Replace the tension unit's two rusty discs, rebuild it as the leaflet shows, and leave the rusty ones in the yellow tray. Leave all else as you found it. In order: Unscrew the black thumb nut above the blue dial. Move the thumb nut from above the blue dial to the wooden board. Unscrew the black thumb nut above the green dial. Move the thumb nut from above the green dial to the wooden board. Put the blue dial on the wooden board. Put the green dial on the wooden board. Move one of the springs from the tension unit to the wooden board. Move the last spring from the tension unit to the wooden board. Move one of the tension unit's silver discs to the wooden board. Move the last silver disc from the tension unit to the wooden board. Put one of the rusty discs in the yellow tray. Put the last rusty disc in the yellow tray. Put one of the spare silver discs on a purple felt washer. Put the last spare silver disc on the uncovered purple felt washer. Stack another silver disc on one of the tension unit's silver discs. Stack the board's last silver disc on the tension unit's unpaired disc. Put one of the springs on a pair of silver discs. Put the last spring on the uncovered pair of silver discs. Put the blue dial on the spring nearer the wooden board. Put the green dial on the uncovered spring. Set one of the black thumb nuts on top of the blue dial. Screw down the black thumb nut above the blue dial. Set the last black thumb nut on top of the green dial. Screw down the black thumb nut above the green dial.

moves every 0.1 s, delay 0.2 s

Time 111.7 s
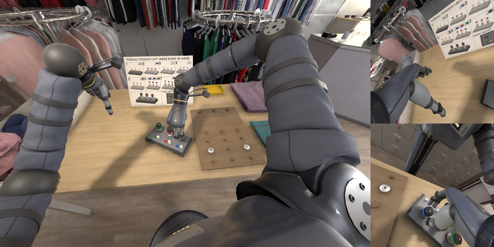C548 R497618335500600500476500403033t515523624i524571626m506571625r490541563l479539557e558526334 L425581344500600500547500412096t515512623i521394624m504394625r487393622l472396602e408585269

R500501500500507500500r500499502
R500500500500516500500l500500501
R501499500501527500500
R501500499501537500500
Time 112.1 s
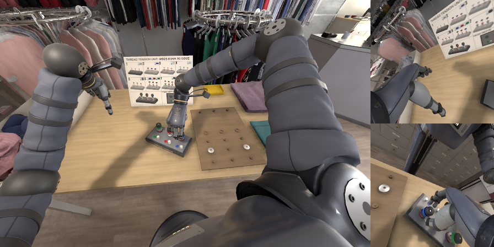C548 R497618335500600500471500404034t515522624i524571625m506571625r490541565l479539559e559526333 L425581344500600500547500412096t515512623i521394624m504394625r487393622l472396602e408585269

R501500499500544500500
R501499500500548501500
R500499500500550501500
R499500500500550500500
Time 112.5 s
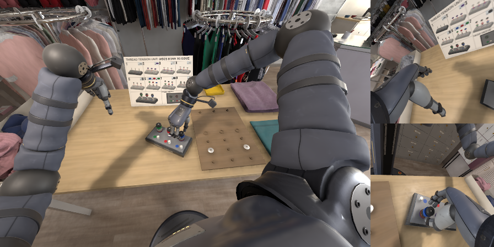C548 R497618335501600500427501432034t515522624i524571625m506571625r490540566l478539559e569522330 L425581344500600500547500412096t515512623i521394624m504394625r487393622l472396602e408585269

R499500500500550500500
R499499500501550500500
R499499500501543500500
R500499501501534500500e487491496
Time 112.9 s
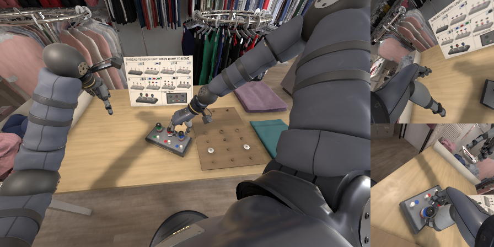C548 R496618335500600499400500502034t515522624i524571625m506571625r490540566l478539559e571511323 L425581344500600500547500412096t515512623i521394624m504394625r487393622l472396602e408585269

R500500501501529500500e497502502
R501501500500531499500e499509507
R500501500500540500500e501520514
R500500500500546500500e499531521
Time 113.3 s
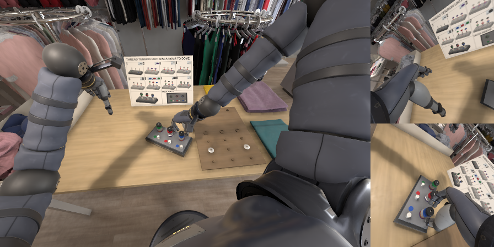C548 R497618336499600500417499556034t515522624i524571625m506571625r490540566l478539559e566506321 L425581344500600500547500412096t515512623i521394624m504394625r487393622l472396602e408585269

R500500500500546499500e492536524
R500500500500540499500e485532521
R500501500500530500500e481518513
R499500500501520500500e482505505
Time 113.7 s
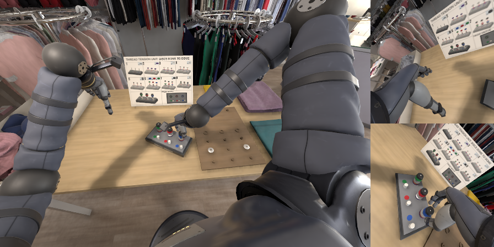C548 R497618336500600500469500595034t515522624i524571625m506571625r490540566l478539559e565518329 L425580344500600500547500412096t515512623i521394624m504394625r487393622l472396602e408585269

Re489501502
R499499500500502500500
hold
Rt500504500i500496500m501496500
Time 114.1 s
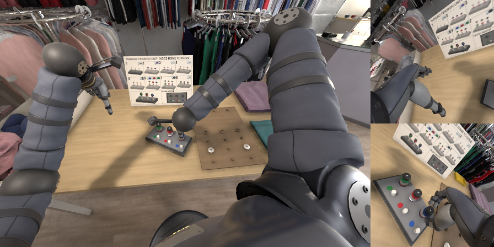C548 R497618335500600500500500600034t515522624i524571625m506571625r490540566l478539559e559522332 L425580344500600500547500412096t515512623i521394624m504394625r487393622l472396602e408585269

hold
Rt500501500i500501500m500499500
R500500500t501506499i500498500m500497499r500500499l501500499
Rt500504500i500496500m500496500r500500501l501500500
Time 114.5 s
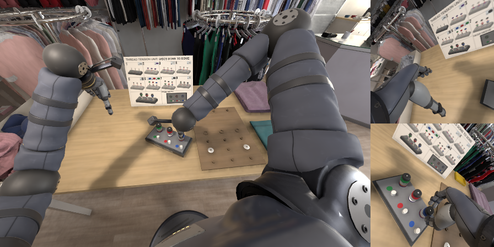C548 R497618335500600500501500600028t515525624i524568625m507568625r490540566l478539559e558523332 L425581344500600500547500412096t515512623i521394624m504394625r487393622l472396602e408585269

Ri500496500r500500501
Rt500499500i500501500m500501500
Rt500505499i500499500m500498499r500500499l500500499
Rt501512497i499495499m499495498r500500497l500500497
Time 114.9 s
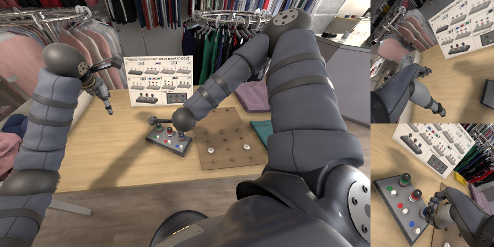C548 R497618336500600500501500600022t515528624i524566625m507565625r490540566l479539559e558523332 L425581344500600500547500412096t515512623i521394624m504394625r487393622l472396602e408585269

Rt501515495i499493498m499493497
R500499500r500500497l500500497
R500498500t501515496i499493498m500493498r500500497
R500497501500498500500r500500497l500500498
R500497501500491500500r500500497l500501498
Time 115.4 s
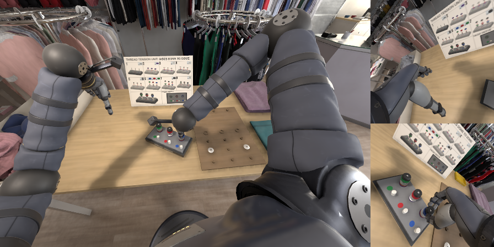C548 R497618335500600500501500600018t515531623i523564625m506563624r490540563l479540556e558523332 L425581344500600500547500412096t515512623i521394624m504394625r487393622l472396602e408585269

R500498500500483500500r500501497l501501498
R500498500500474500500t500513496i499495499m500495498l500501498
R500498500500468500500t500512497m500496498r500501497l500501498
R499499500500463501500t500510497i499496499
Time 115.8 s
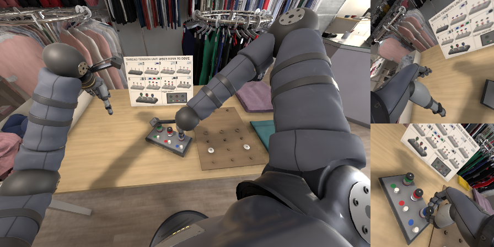C548 R497618335500600500487500599018t516531624i523564625m506563625r490541559l479540554e562522331 L425581344500600500547500412096t515512623i521394624m504394625r487393622l472396602e408585269

R499499500500461501500t499509498m500497499r500501498l500501499
R500499499500460500500t500508498i500497499
R499499499500460500500r500501499
R499500499500460501500t499507498i500497499r500501499e490471488
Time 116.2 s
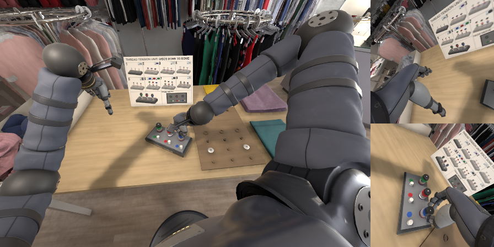C548 R497618335500600499438500578018t515530624i523564625m506563625r490542557l478542551e577523327 L425581344500600500547500412096t515512623i521394624m504394625r487393622l472396602e408585269

R499500499500464501500m501497499
R499499499500474500500m501498499
R499499499500482500500m500497499
R499499500500484501500t500509498
